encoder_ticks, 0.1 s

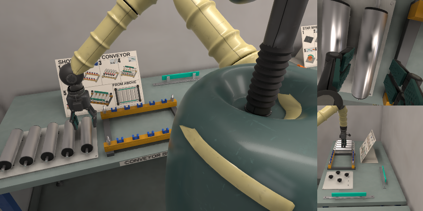R joints 129 11 38 104 -51 -48 -83, 703 6 85, -1 -1 -100, -62 -78 1, 66. Torso joints 605. Base. Camera -18 330 659, 55 -62 -56, -75 -66 -2
3512,2170,2483,3231,1470,1500,1109,66,605,0,0,2048

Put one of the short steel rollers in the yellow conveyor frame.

3491,2172,2497,3224,1441,1499,1069,66,605,0,0,2048
